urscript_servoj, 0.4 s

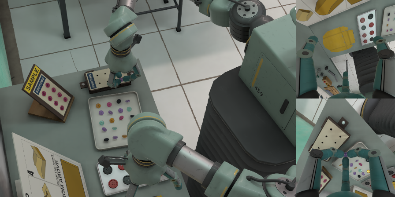R joints 76 72 -75 125 -131 115 107, 375 -353 57, 0 0 -100, 3 100 0, 10, tips 0 -13 132, 11 6 133, -11 7 132. L joints 116 17 -100 80 -102 112 -65, 524 59 241, 0 0 -100, 0 -100 0, 142, tips 0 82 147, 71 -41 147, -71 -41 147. Torso joints 280. Base. Camera 781 456 1331, -29 -46 -84, -88 48 4
servoj([1.3310, 1.2542, -1.3132, 2.1894, -2.2824, 2.0015, 1.8627]) # right
rq_move(237) # right
set_thumb([0.000, -0.013, 0.132]) # right
set_index([0.011, 0.006, 0.133]) # right
set_middle([-0.011, 0.007, 0.132]) # right
servoj([2.0249, 0.2899, -1.7490, 1.4034, -1.7793, 1.9592, -1.1295]) # left
rq_move(0) # left
set_thumb([0.000, 0.082, 0.147]) # left
set_index([0.071, -0.041, 0.147]) # left
set_middle([-0.071, -0.041, 0.147]) # left
set_torso([0.280])
set_base([0.000, 0.000, 0.0000])

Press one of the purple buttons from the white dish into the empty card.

servoj([1.2671, 1.4200, -1.3190, 2.1669, -2.2414, 1.8944, 1.7277]) # right
rq_move(255) # right
set_thumb([0.000, -0.011, 0.131]) # right
set_index([0.008, 0.005, 0.131]) # right
set_middle([-0.008, 0.005, 0.130]) # right
servoj([2.0241, 0.2901, -1.7500, 1.4012, -1.7795, 1.9591, -1.1318]) # left
set_base([0.000, 0.000, 0.0004])
